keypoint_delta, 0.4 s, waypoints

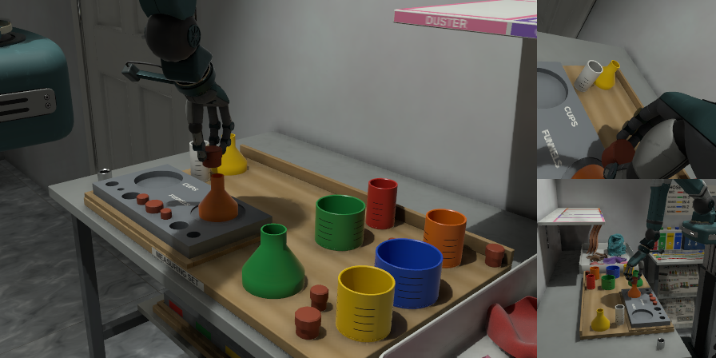R -99 321 953, 1 100 0, 42 0 91, 30, tips 15 23 124, 21 68 125, 4 70 126. Base. Camera 477, 0 37 93, 100 -1 0

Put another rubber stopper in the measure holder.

R361539539514500511481499492t500508499i500496499m500496499 B500500500
